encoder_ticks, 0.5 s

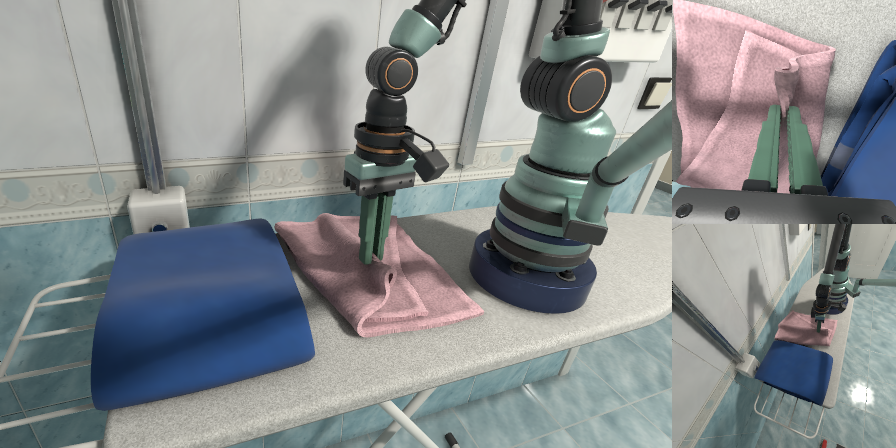R joints -40 5 142 33 77, 208 172 958, 0 0 -100, 60 80 0, 7. Camera 69 610 1244, 36 -81 -47, -90 -43 5
1598,2106,3666,2422,2921,7

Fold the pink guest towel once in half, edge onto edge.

1566,2128,3590,2391,3005,8
